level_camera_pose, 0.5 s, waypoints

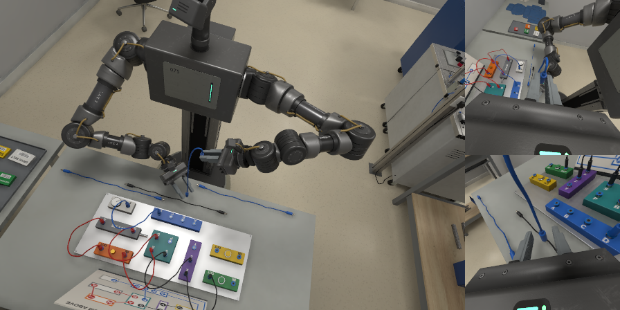R -23 1093 504, 59 50 -64, -74 0 -67, 38. L 32 772 491, -82 51 26, 30 0 95, 12. Base. Camera 1986, 13 83 54, 99 -16 0
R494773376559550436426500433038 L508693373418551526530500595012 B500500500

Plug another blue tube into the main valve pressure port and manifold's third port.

R494773376559550436426500432003 L508693373418551526530500595000
